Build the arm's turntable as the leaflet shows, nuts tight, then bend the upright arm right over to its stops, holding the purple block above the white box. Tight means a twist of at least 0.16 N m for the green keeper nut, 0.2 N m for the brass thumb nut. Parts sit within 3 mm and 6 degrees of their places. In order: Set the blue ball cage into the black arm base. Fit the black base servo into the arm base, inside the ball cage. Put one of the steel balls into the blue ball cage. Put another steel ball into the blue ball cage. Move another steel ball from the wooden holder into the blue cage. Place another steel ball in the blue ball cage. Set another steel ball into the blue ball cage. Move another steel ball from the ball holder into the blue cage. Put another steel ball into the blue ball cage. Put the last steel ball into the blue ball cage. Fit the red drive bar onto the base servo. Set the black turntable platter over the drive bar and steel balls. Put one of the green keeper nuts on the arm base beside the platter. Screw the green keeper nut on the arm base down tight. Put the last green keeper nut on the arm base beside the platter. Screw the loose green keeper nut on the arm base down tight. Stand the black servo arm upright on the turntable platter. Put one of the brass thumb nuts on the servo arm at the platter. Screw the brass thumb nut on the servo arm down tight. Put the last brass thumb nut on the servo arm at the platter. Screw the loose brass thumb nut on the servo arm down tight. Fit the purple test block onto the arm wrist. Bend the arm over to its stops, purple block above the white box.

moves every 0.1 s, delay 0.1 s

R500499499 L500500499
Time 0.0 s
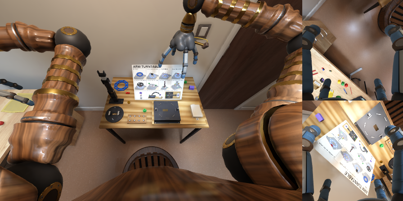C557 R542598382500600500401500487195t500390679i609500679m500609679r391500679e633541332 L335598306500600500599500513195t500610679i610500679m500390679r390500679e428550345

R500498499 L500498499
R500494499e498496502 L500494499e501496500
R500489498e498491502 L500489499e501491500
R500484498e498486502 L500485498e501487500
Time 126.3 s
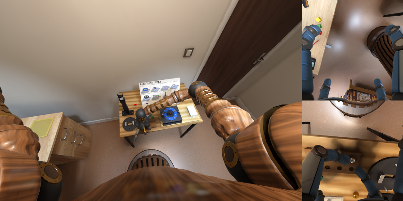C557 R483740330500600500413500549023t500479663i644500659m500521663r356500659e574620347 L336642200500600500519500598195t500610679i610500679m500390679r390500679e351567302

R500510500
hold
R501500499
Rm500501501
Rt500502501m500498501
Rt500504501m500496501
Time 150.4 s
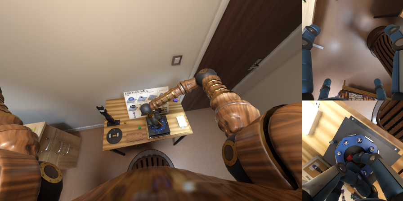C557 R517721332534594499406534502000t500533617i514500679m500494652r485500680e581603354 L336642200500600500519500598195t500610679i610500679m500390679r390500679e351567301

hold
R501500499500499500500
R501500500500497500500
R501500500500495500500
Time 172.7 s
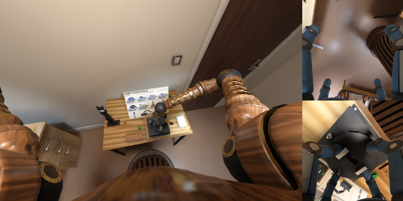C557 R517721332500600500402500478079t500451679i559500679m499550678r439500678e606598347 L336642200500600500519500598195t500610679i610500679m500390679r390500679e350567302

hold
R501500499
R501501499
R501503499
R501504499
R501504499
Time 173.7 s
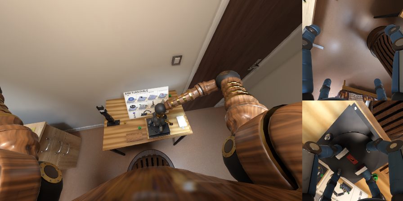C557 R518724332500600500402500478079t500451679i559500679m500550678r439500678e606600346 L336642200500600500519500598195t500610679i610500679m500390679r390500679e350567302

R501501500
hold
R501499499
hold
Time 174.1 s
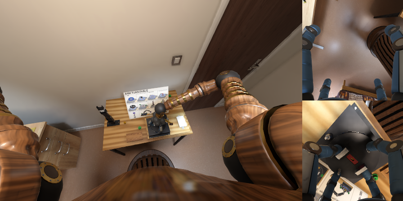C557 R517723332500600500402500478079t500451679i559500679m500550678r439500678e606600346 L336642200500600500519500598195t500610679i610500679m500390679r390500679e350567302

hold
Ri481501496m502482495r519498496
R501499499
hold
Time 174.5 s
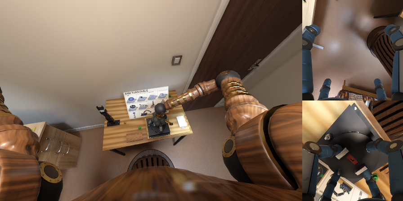C557 R517723332500600500402500478079t500451679i559500679m500550678r439500678e606600346 L336642200500600500519500598195t500610679i610500679m500390679r390500679e350567302

hold
hold
Rt500509498i487501498m501487497r513498498
Rt500503499i496500499m500496499r504499499
Rt500499500i501500500m500501500r499500500
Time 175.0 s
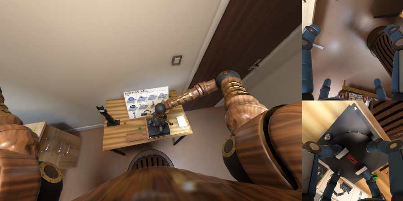C557 R517723332500600500402500478080t500451679i559500679m500550678r439500678e606600346 L336642200500600500519500598195t500610679i610500679m500390679r390500679e350567302

R501500499t500499500i501500500m500501500r499500500
Rt500498500i502500500m500502500r499500500
Rt500498500i502500500m500502500r498500500
Rt500491500i506500500m500508500r494500500
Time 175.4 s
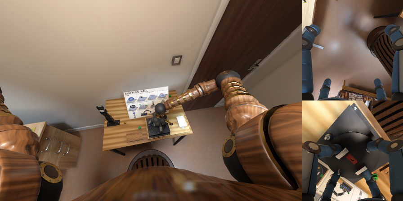C557 R517723332500600500402500478085t500448679i562500679m499552679r436500679e606600346 L336642200500600500519500598195t500610679i610500679m500390679r390500679e350567302

Rt500486500i510500500m500513500r489500500
Ri507500500r489500500
Ri502500500m501508500r491500500
R501498500i498500500r496500500
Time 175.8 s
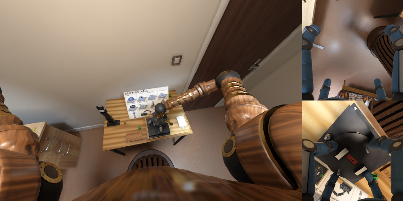C557 R517723332500600500402500478110t500435679i570500679m499564679r426500679e606600346 L336642200500600500519500598195t500610679i610500679m500390679r390500679e350567302

R501490500i497500500r501500500
R502482499i497500500r503500500
R502476499r505500500
R501475499r505500500
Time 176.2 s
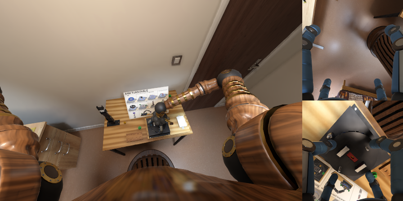C557 R518719332500600500402500478113t500434679i567500679m500566679r425500679e607597347 L336642200500600500519500598195t500610679i610500679m500390679r390500679e350567301

R501485500r505500500
R500496499r505500500
Rr504500500
hold
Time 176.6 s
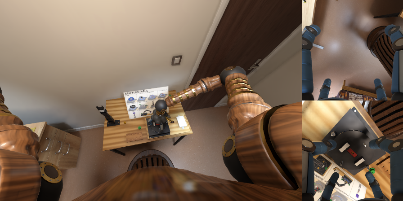C557 R518713332500600500402500478113t500434679i567500679m500566679r431500679e608593347 L336642200500600500519500598195t500610679i610500679m500390679r390500679e350567302

R499499499500499500500t500503500i497500500m500497500r503500500
R491499498500495500500t500509500i491500500m500491500r508500500
R480500498500491500500t500512500i488500500m500488500r512500500
R467500497500486500500t500512500i488500500m500488500r512500500e462500516
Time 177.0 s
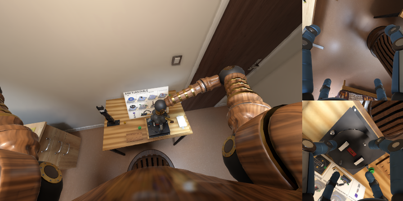C557 R514713332500600500404500473102t500440679i561500679m500561679r437500679e603594350 L336642200500600500519500598195t500610679i610500679m500390679r390500679e350567302

R456499496500481501500t500513500i488500500m500488500r512500500e450497519
R448500496501477501500t500513500i488500500m500488500r512500500
R446502495501476500500t500513500i488500500m500488500r512500500
R450507495500478500500t500513500i488500500m500488500r512500500
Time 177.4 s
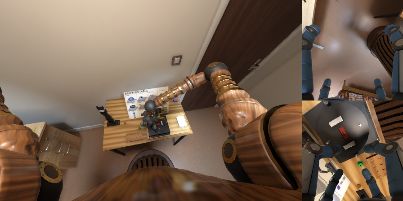C557 R494713330500600500416500446071t500456679i547500679m500546679r452500679e579594357 L336642200500600500519500598195t500610679i610500679m500390679r390500679e351567301

R455514496500481501500t500513500i487500500m500488500r512500500
R466524496500485501500t500506500i487500500m500488500r512500500e458513499
R476530497500489501500t500505500i494500500m500495500r507500500e467516496
R487529499501494501500i495500500m500495500r506500500e480518494
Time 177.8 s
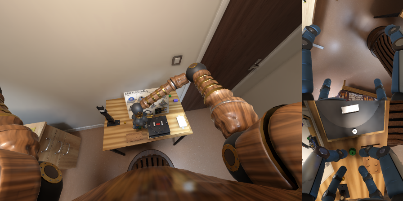C557 R476721329501600499433500425044t500469679i532500679m500532679r466500679e560599357 L336642200500600500519500598195t500610679i610500679m500390679r390500679e351567302

R496522499501497501500t500503499i496500499m500497499r503500499e491514495
R500511499t500506497i490500496m500491496r508500496
Rt500499500i499500500m500499500r502500500
Rt500498501i502500501
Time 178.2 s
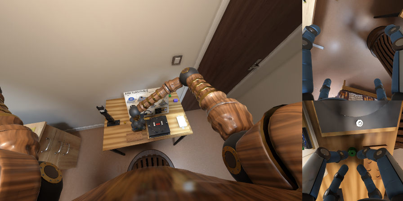C557 R474729329501600500437500422035t500473678i527500678m500528678r471500678e557603356 L336642200500600500519500598195t500610679i610500679m500390679r390500679e351567301

hold
R501501500
R501508500
R501515499
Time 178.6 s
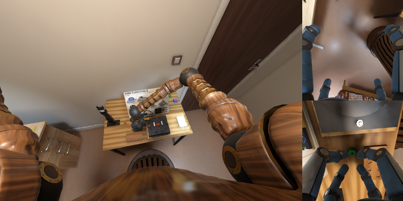C557 R474730329500600500437500422038t500471679i528500679m500529679r471500679e557603356 L336642200500600500519500598195t500610679i610500679m500390679r390500679e351567302

R501521499500501501500
R502524499
R502520499
R501512499
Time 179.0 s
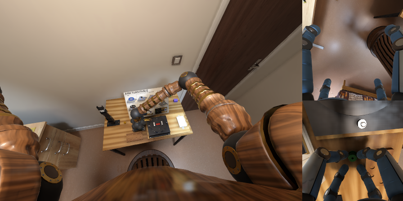C557 R474738329500600500436500423038t500471679i528500679m500529679r471500679e556609353 L336642200500600500519500598195t500610679i610500679m500390679r390500679e351567302

R500505500
Re495499500
R501499499
hold
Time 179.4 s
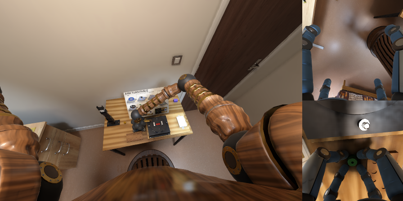C557 R473742329500600500436500423038t500471679i528500679m500529679r471500679e555611352 L336642200500600500519500598195t500610679i610500679m500390679r390500679e351567302

Rt500504500i496500500m500497500r503500500
Rt500505500i495500500m500495500r505500500
Rt500505500i494500500m500495500r505500500
Rt500505500i494500500m500495500r505500500
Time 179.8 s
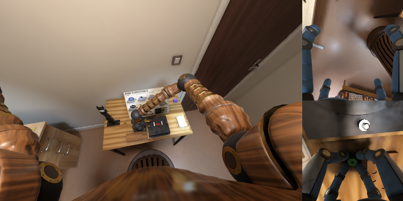C557 R474742329499600500436500423031t500475679i525500679m500526679r474500679e555610352 L336642200500600500519500598195t500610679i610500679m500390679r390500679e351567302

Rt500505500i494500500m500495500r505500500
Rt500505500i494500500m500495500r506500500
Rt500506500i494500500m500494500r506500500
Rt500503498i494500497m500495497r505500497
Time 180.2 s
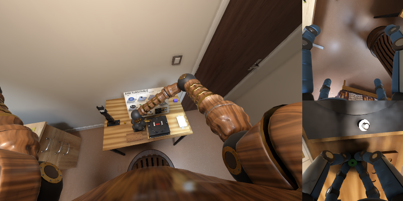C557 R474742329499600500436500423021t500480680i520500681m500521680r479500680e555610353 L336642200500600500519500598195t500610679i610500679m500390679r390500679e351567302

Rt500507495i488500492m500488493r512500493
Rt500512492i482500488m500482489r518500489
Ri482500489
Ri482501490
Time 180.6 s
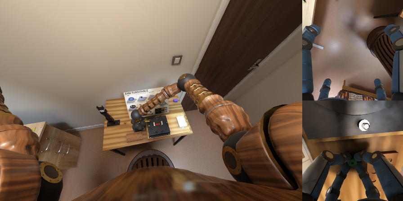C557 R474742329499600500436500423019t500481678i518499679m501520679r480500679e555611352 L336642200500600500519500598195t500610679i610500679m500390679r390500679e351567302

hold
Rr517499490
hold
R501498499
R501493499
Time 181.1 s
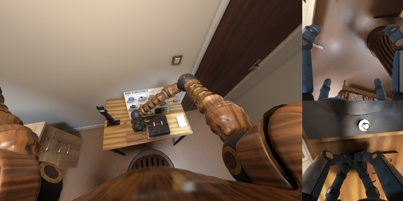C557 R474742329499600500436500423019t500481678i519499679m501520679r480500678e555610352 L336642200500600500519500598195t500610679i610500679m500390679r390500679e351567302

R501486499500499500500
R503478500500496500500
R506471500500492500500
R511466499500482500500
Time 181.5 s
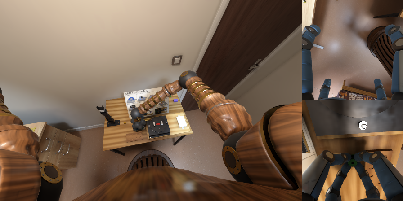C557 R475733329499600500441500419019t500481678i519499679m501520679r480500678e558604355 L336642200500600500519500598195t500610679i610500679m500390679r390500679e351567302

R517464498500472500500e502458514
R521467498500465499500e501453514
R524472498500461499500e502455511
R525476498500460499500e513470506
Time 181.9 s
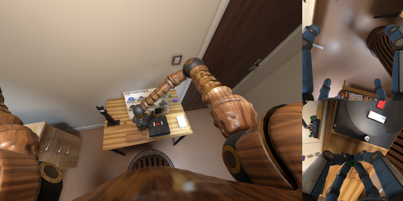C557 R483719329499600501488501401019t500481678i519499679m501520679r480500678e560585361 L336642200500600500519500598195t500610679i610500679m500390679r390500679e351567302

R525480498500459499500e516476504
R525484498499460499500e519483502
R524488498499462499500e518486501
R520496498500468500500m498483491r517498491e517497499
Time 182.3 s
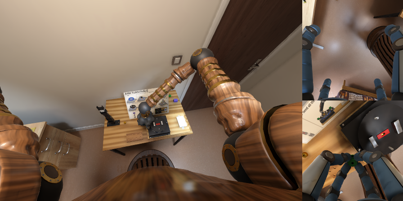C557 R493712328500600500546500411019t500481678i519499679m501520679r480500678e568577362 L336642200500600500519500598195t500610679i610500679m500390679r390500679e351567302

R514504499500477500500e512506498
R508512499500488500500e505511498
R503516500500496500500e505518497
R501511499e504516497
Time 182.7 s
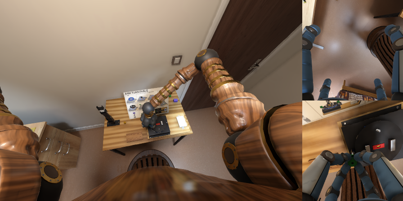C557 R497716328500600500565500424019t500481678i518500679m500520679r480500679e573582361 L336642200500600500519500598195t500610679i610500679m500390679r390500679e351567302

Re501508498
hold
hold
hold
R501501500
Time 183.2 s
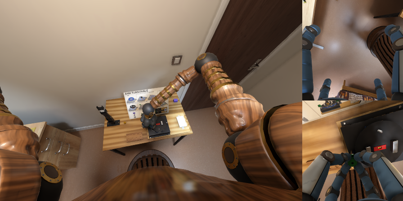C557 R497717328500600500565500424019t500481678i518500679m500520679r480500679e573584360 L336642200500600500519500598195t500610679i610500679m500390679r390500679e351567302

R501503500
R502504500
R502504499
R501505499
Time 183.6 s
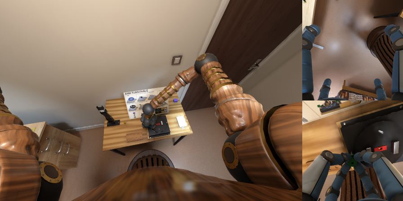C557 R497718328500600500565500424019t500481678i518500679m500520679r480500679e573585360 L336642200500600500519500598195t500610679i610500679m500390679r390500679e351567301

R501505499
R501505499
R501505499i483501490m500483490r517499490
R501505499
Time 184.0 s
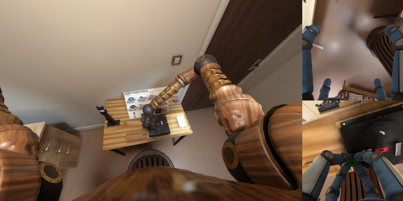C557 R497721328500600500565500424019t500481678i518500679m500520679r480500679e573586360 L336642200500600500519500598195t500610679i610500679m500390679r390500679e351567301

R501504499
R501502499
hold
hold
R501500499500501500500t500510495i485501492m500485492r515499492
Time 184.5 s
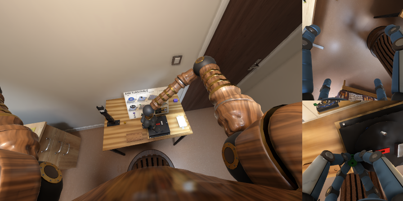C557 R497722328500600500565500424019t500481678i518500678m500520678r480500678e573587360 L336642200500600500519500598195t500610679i610500679m500390679r390500679e351567302

R501499498500504500500t500508496i487501494m500488494r513499494
R501498498500508500500t500507497i489501495m500490495r511499495
R501499498500513500500t500506496i490501495m499492495r509499495
R501499498500521500500t500505497i492501496m499493497r507499496
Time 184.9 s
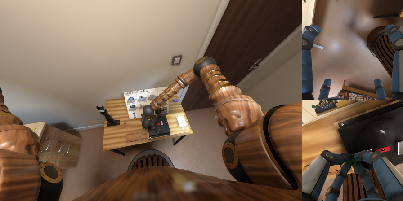C557 R497722328500600500560500420019t500481679i519499679m501520678r480500679e574588359 L336642200500600500519500598195t500610679i610500679m500390679r390500679e351567301

R501499498500530500500t500504498i494501497m498495498r505499497
R500499498500541500500t500505498i493502497r506499497
R501499499500549500500i492502496m499494497r507499497
R501499499500553501500
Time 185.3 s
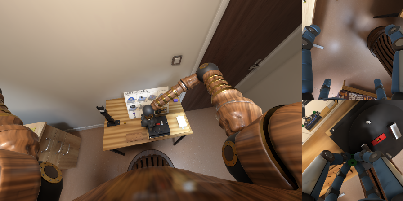C557 R497722328501600500519500402020t500480679i519499679m501520679r480500679e581597355 L336642200500600500519500598195t500610679i610500679m500390679r390500679e351567301

R501499499501554501500i493502496r506499497e523536479
R500499498501553500500t500504498i494501497m499495497
R500499499500553500500m499496498r505499497
R500499499500553500500i495501497
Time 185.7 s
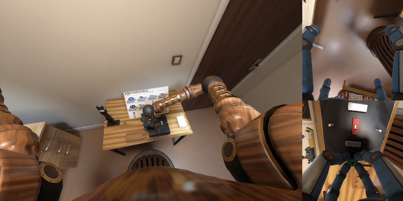C557 R497722328500600500435500424020t500480679i519499679m501520679r479500679e594617343 L336641200500600500519500598195t500610679i610500679m500390679r390500679e350567301

R501499499501553500500i494502497
R501499499501553500500m499495498
R500499499500553500500t500505497i493501496m499494497r507499497
R501499499500553500500
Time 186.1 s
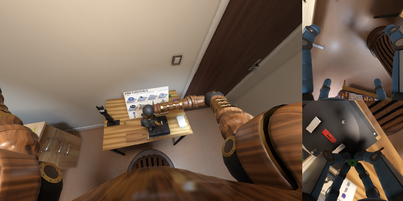C557 R497722328500600500401500485021t500480679i519500679m500521679r479500679e599630332 L336641200500600500519500598195t500610679i610500679m500390679r390500679e350567302

R501499499501553500500
R501499499501553500500t500506497i491501496m499492496r509498496e497535460
R501499499501553500500t500507497i489501495m499490495r510498495
R501499499500553500500
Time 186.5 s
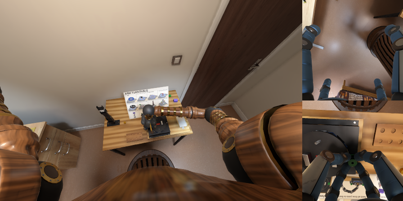C557 R497722328500600500428500569020t500481678i519500679m501520679r480500679e600651309 L336642200500600500519500598195t500610679i610500679m500390679r390500679e351567302

R501499499500553500500
R501499499501553499500i490501495m499491496r509498496
R501499499501553499500t500505497i491501495m498492496r508498496
R501499499501553499500i492501496m498493497r506498497
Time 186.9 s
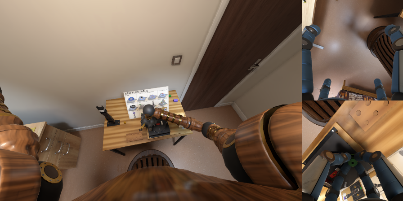C557 R497722328500600500501500600020t500481679i519500679m501520679r480500679e593664289 L336642201500600500519500598195t500610679i610500679m500390679r390500679e351567302

R502499499500553499500t500504498i493501497m498494497
R502499499500553500500
R502499499501553500500
R502499499501553499500m499494497
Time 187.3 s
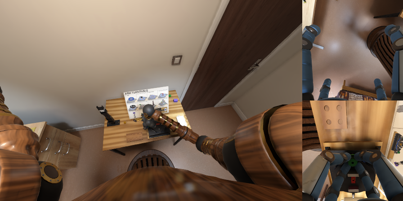C557 R497722329499600499573501568020t500480679i520500679m500520679r480500679e583671272 L336642201500600500519500598195t500610679i610500679m500390679r390500679e351567302

R501499498500551499500
R501499498500544499500m499495498r505499498
R501499498500534499500i493501497
R501499498500519500500m498496498r504499498
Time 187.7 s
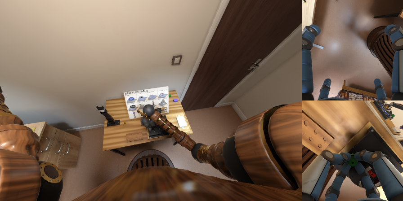C557 R497722329500600500600500509020t500480679i520499679m501520679r480499679e577673266 L336642201500600500519500598195t500610679i610500679m500390679r390500679e351567302

Rt500504498i494502497
hold
Rt500503498m499497498r503499498
Rt500502499i496501498m499498499r502499499
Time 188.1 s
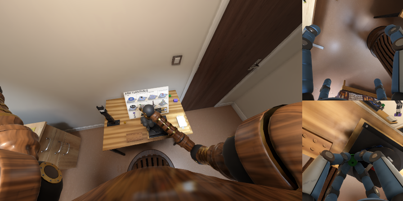C557 R497722329500600500600500492022t500479679i520499680m501521679r479500679e576674265 L336642201500600500519500598195t500610679i610500679m500390679r390500679e351567302

Rt500501500i499500500m500499500r501500500
Rt500499500i501500500m500501500r499500500
Ri501500500m500501500r499500500
Rt500498500i502500500m500502500r498500500
Rt500498500m500503500r497500500
Rt500496500i505500499m500504500r496500500
Ri504501499
